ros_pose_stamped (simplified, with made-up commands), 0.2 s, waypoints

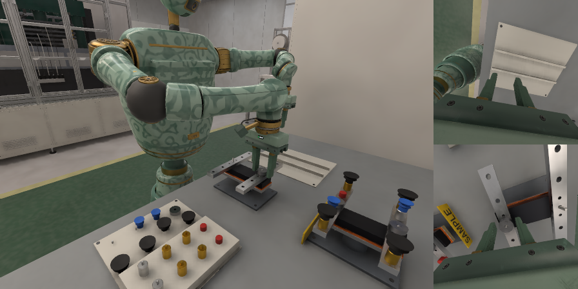R 490 -29 99, 1 1 -100, -99 10 -1, 41. L 367 271 150, 0 0 -100, 100 1 0, 37. Base. Camera 754 -508 393, -63 67 -38, 72 69 2
right_pose: {position: {x: 0.4903, y: -0.0289, z: 0.0990}, orientation: {x: -0.671, y: 0.742, z: 0.002, w: 0.006}}
right_gripper: {position: 0.0411}
left_pose: {position: {x: 0.3666, y: 0.2709, z: 0.1504}, orientation: {x: -0.705, y: -0.709, z: -0.001, w: 0.002}}
left_gripper: {position: 0.0368}
base: {forward: 0.0000, left: 0.0000, turn_left: 0.000}

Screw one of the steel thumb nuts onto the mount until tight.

right_pose: {position: {x: 0.4902, y: -0.0286, z: 0.0988}, orientation: {x: -0.668, y: 0.744, z: 0.001, w: 0.004}}
left_pose: {position: {x: 0.3666, y: 0.2707, z: 0.1505}, orientation: {x: -0.705, y: -0.709, z: -0.001, w: 0.002}}
base: {forward: -0.0001, left: 0.0000, turn_left: 0.000}
